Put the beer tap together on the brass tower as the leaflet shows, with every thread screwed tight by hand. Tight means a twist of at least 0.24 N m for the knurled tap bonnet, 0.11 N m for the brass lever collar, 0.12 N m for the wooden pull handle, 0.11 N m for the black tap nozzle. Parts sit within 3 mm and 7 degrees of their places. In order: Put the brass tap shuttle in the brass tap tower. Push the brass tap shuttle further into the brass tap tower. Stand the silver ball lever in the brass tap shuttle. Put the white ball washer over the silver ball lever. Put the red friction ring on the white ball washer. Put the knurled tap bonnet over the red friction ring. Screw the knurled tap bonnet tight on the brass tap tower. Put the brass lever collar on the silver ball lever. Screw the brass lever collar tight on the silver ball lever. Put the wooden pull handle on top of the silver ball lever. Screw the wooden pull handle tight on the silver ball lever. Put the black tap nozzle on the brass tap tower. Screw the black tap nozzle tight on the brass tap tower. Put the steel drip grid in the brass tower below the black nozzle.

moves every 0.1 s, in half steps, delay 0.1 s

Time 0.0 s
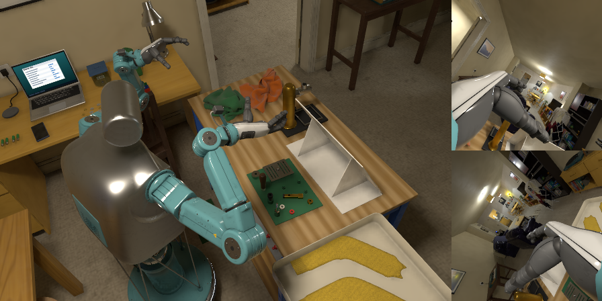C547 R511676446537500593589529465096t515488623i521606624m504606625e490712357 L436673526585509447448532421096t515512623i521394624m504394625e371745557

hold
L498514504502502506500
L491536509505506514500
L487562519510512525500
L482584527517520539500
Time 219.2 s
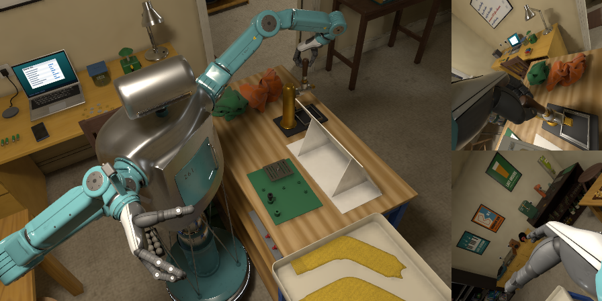C547 R466648325599500485486529405096t515488623i521606624m504606625e364674334 L561726568501600501596500474019t515469624i523436625m506436624e518663542

L502502500
hold
hold
L502502500500520500500
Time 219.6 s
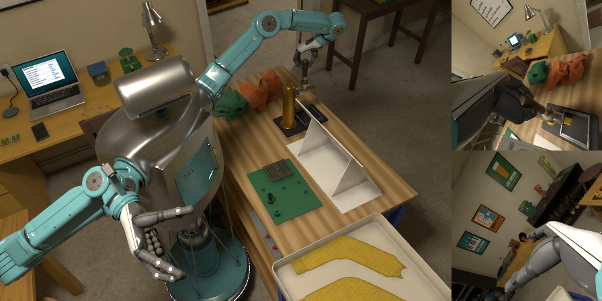C547 R466648325599500485486529405096t515488623i521606624m504606625e364674334 L561726568501600501597500474019t514469624i523436625m506436624e518663542

L502502500500542500500
L500502500500572500500t501481494m501510497
L500502500500596500500t501482494
L502502500500606500500i499511497
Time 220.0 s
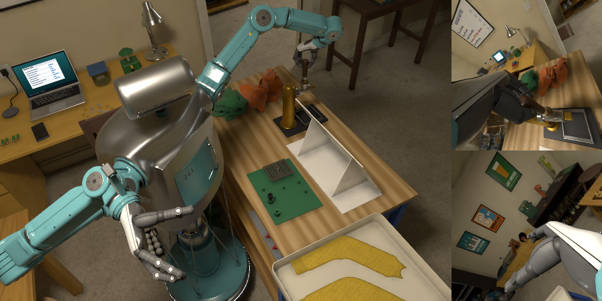C547 R466648324599500485486529405096t515488623i521606624m504606625e364674334 L561726567501600501579500439019t514469624i523436625m506435625e514659543

L502502500500608500500
L502502500500608500500
L502502500500608500500e420470528
L502502500500608500500
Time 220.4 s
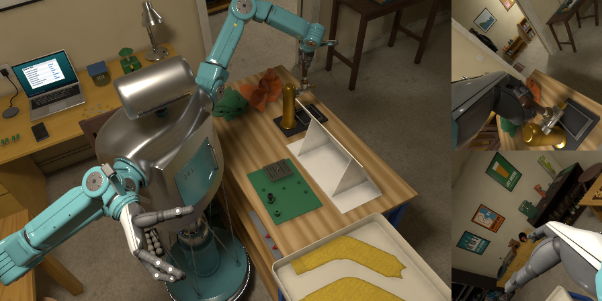C547 R466648324599500485486529405096t515488623i521606624m504606625e364675334 L560726567501600500512500401019t513470624i524437625m507435625e499650548

L502502500500608500500t504481494
L502502500498608500500
L502502500498606500500
L502502498500596500500
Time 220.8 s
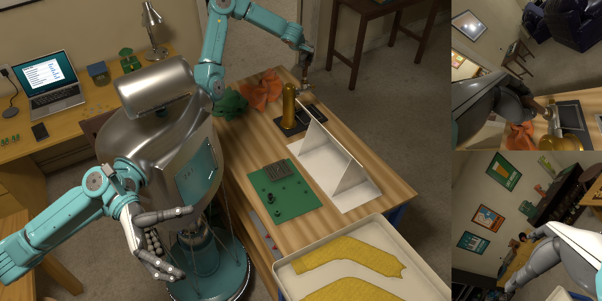C547 R466648325599500485486529405096t515488623i521606624m504606625e364675334 L560726567500600499438500422019t513470624i524437625m507436625e480647556

L502502498500586500500
L502502500500576498500e455558543
L502502498500558498500t504480494m499509496e467566542
L502502498500540500500
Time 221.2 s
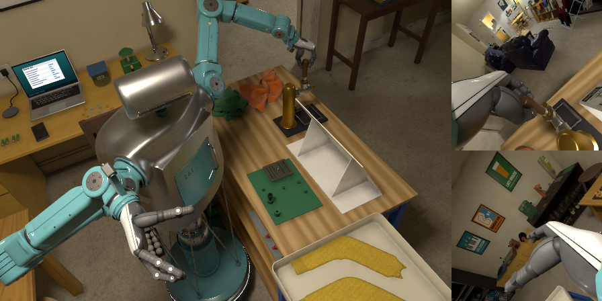C547 R466648325599500485486529405096t515488623i521606624m504606625e364675334 L560726567501600499404501471019t514470624i524437625m507436625e468655564

hold
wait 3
Lt502488497i499506498m500505498
Lt500498500i500501500m500501500
L502502498500494502500t500501500i500499500m500499500
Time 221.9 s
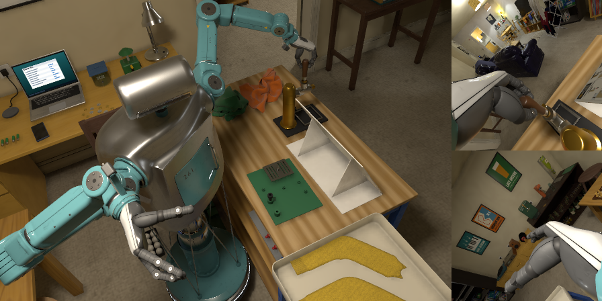C547 R466648325599500485486529405096t515488623i521606624m504606625e364674334 L560726567501600499401501483019t514471624i524437625m506436625e465662567

L502502498500486502500t500501500i500498500m500498500
L500502498500468500500t500501500i500497500m500498500
L500500500500450500500t500502500i500497500m500497500e520460477
L500500502500430502500t501505500i500494500m500494500e529476484
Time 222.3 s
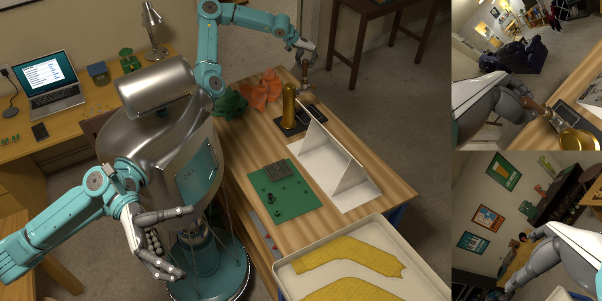C547 R466648325599500485486529405096t515488623i521606624m504606625e364674334 L560727567500600499404500472024t514473624i524435625m506434625e467658565

L502500502500416500500i500494500
L502502502502404500500e562486480
L500500500502396500500
L500500500502392500500
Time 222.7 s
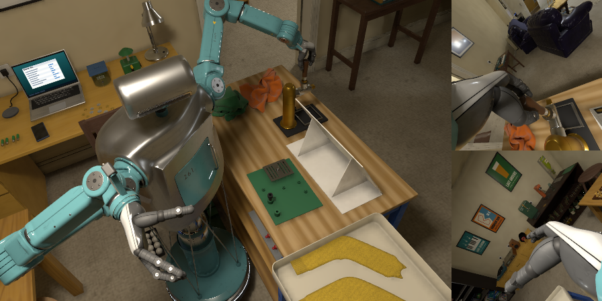C547 R466648325599500485486529405096t515488623i521606624m504606625e364674334 L560727568500600499436500424034t515478624i524429625m506429625e476654561

L500502500500392500500
L500502500500394500500
L500502500500396500500e582520470
L500502500500398502500
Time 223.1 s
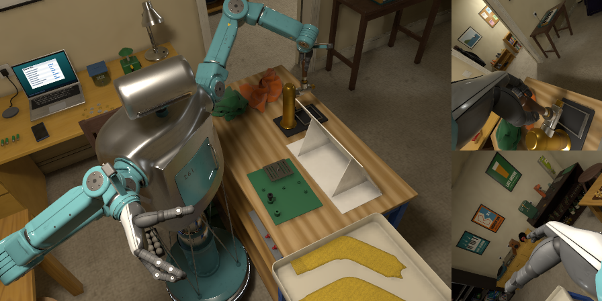C547 R466648325599500485486529405096t515488623i521606624m504606625e364674334 L560727568501600500508500400035t515478624i524428625m506428625e494656556

L500500500500396502500e575524461
L500502502500394500500e572516449
L500500502500394500500e568516445
L502498500500396500500
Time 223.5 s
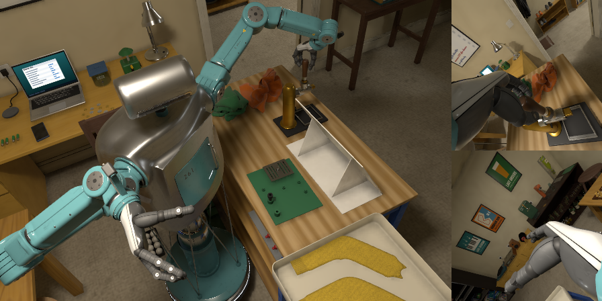C547 R466648325599500485486529405096t515488623i521606624m504606625e364674334 L560727568500600500576500435035t515478624i524428625m506428625e510660548

L502500500500396500500
L500502502500412500500
L500502504500438500500e530536480
L500500502500466500500
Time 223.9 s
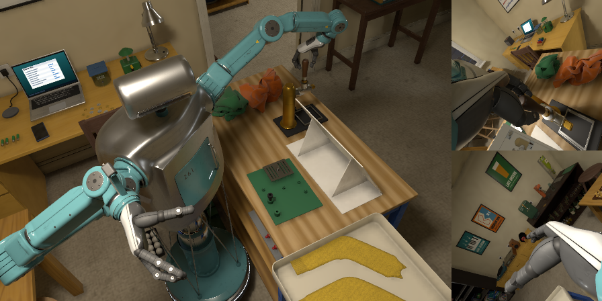C547 R466648325599500485486529405096t515488623i521606624m504606625e364674334 L560727568500600500600500502035t515478624i524428625m506428625e521670542

Le511504485
hold
hold
L500500500t500498500
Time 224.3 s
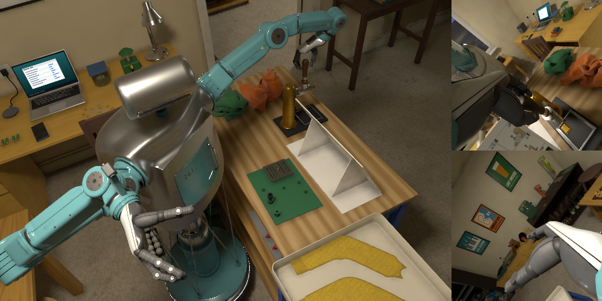C547 R466648325599500485486529405096t515488623i521606624m504606625e363674334 L561727568500600500599500517035t515478624i524428625m506428625e524672539

Lt500494500i500506500m500505500
Li500511500m500511500
L498500500500502500500t500495500
L498500500500506500500t500496500i499505500m500504500
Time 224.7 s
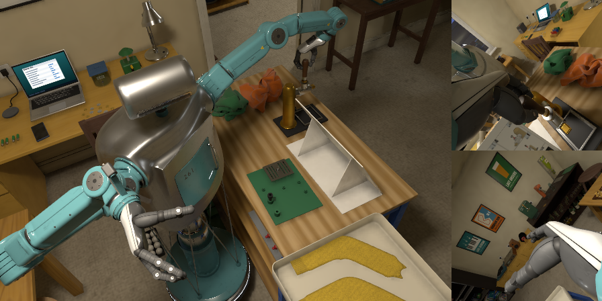C547 R466648325599500485486529405096t515488623i521606624m504606625e364674334 L560727568500600500599500517023t515473624i524435625m506435625e524672539

L500500500500522500500t500499500i499499500m500498500
L502500500500542500500t501492498i499504499m500503499
L502500498500570500500t501484495i499508497m500508496
L500500498500594498500t501482495i499511497m500511496
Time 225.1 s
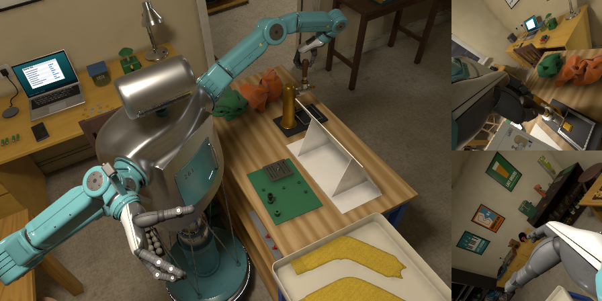C547 R466648325599500485486529405096t515488623i521606624m504606625e364674334 L560727568500600500600500494020t516471624i524437626m506435625e522668539

L500498498500606498500t500486496i499509498m500509497
L498498498500610500500t500484495i498509497m500510497
L498498498502610500500t500481494i498509497m499510496
L498498500500610500500t500480493i498510496e424454531
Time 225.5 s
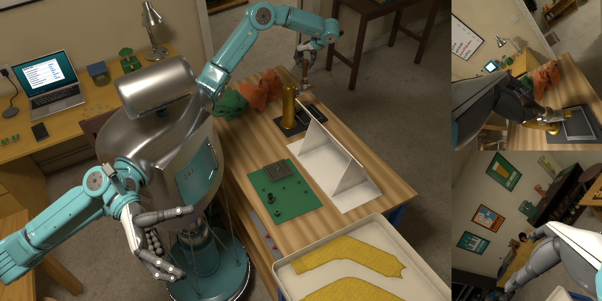C547 R466648325599500485486529405096t515488623i521606624m504606625e364674334 L560727568500600500567500426018t516471624i524439625m507437625e513653539

L498498500500610500500i498509497e416470546
L498498500500608500500t500481494
L496498500500608500500
L496498500500608500500
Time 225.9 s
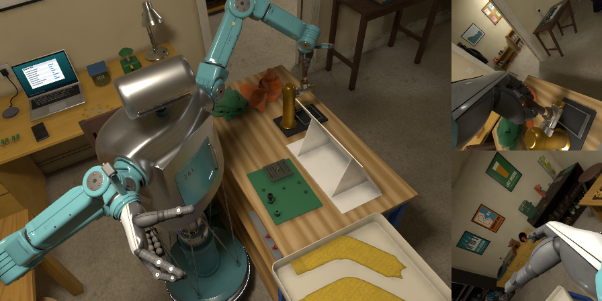C547 R466648325599500485486529405096t515488623i521606624m504606625e364674334 L560727567500600500493500400018t516471624i524438625m505437625e496645546

L496498500500610500500
L496498502500608500500
L496498502500598500500
L496498504500586500500e439542544
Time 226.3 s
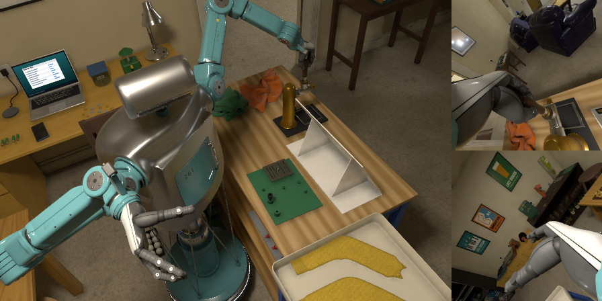C547 R466648325599500485486529405096t515488623i521606624m504606625e364675334 L560727567500600500424500435018t516470624i524438625m505437625e478646555

L498498504500574500500t499482494i498511496e448566552
L498498504500558500500
L498498504498538500500
L498498504500518500500
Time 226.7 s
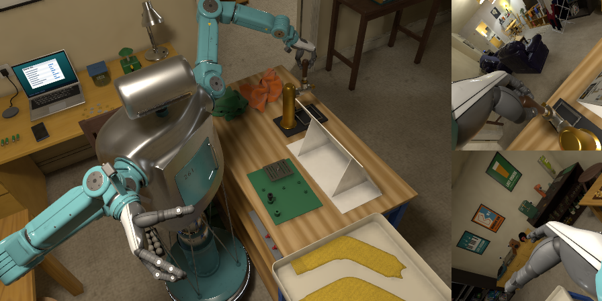C547 R466648325599500485486529405096t515488623i521606624m504606625e364675334 L560727567500600501402500479018t516470624i524438625m505436625e467657564

hold
Lt498482494m500511496
L500498504
Lt498484495i499509497m500509496
